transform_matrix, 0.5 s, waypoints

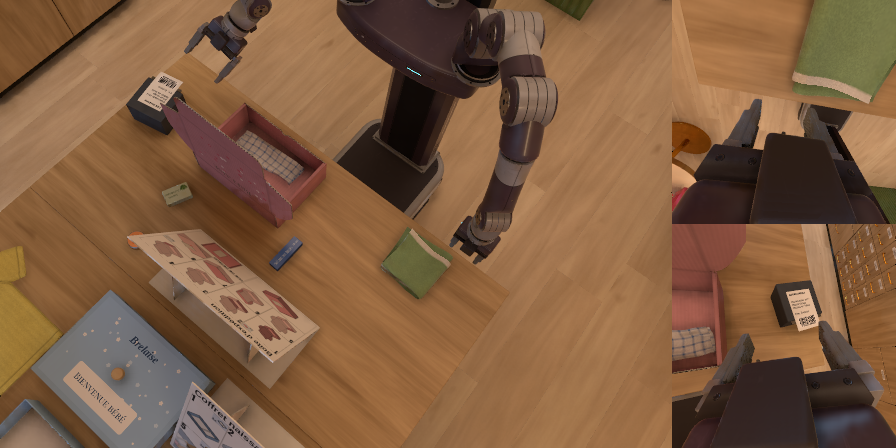R 434 -385 204, 64 -32 -70, 1 -90 43, 94. L 368 441 80, 0 0 -100, 0 -100 0, 62. Base. Camera 947 416 1355, -31 -20 -93, -63 78 4
right matrix: 0.772 0.014 0.636 0.434 0.282 -0.903 -0.323 -0.385 0.570 0.429 -0.701 0.204; gripper: 0.094
left matrix: 1.000 0.000 0.004 0.368 0.000 -1.000 -0.001 0.441 0.004 0.001 -1.000 0.080; gripper: 0.062
base: 0.000 0.000 0.000

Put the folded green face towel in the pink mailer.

right matrix: 0.777 0.018 0.629 0.443 0.281 -0.904 -0.321 -0.389 0.564 0.426 -0.708 0.197
left matrix: 1.000 0.000 -0.005 0.377 0.000 -1.000 0.002 0.437 -0.005 -0.002 -1.000 0.078
base: 0.082 -0.030 -0.002
